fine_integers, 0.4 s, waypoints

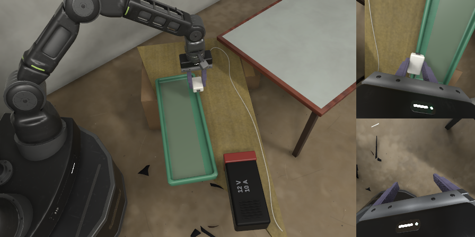R 444 -306 385, 0 0 -100, 0 -100 0, 110. L 530 470 315, 1 0 -100, -97 -25 -1, 39. Camera 642 -292 1186, -15 56 -82, 99 14 -9
44447,-30644,38527,31413,0,-43,11000,52961,47001,31463,-24785,19200,-85,3930

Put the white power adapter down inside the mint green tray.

44448,-30649,38522,31414,0,-16,11000,45450,47952,30112,-25036,18923,1,3348
